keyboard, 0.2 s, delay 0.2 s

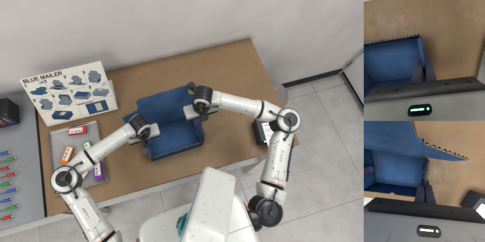R 82 1067 413, 1 100 0, 95 -1 31, 2. L -147 1148 340, 0 100 1, -95 0 -31, 9. Base. Camera 1181, 1 93 37, 100 -1 0

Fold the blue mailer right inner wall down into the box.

R> f1 z40 L> x2
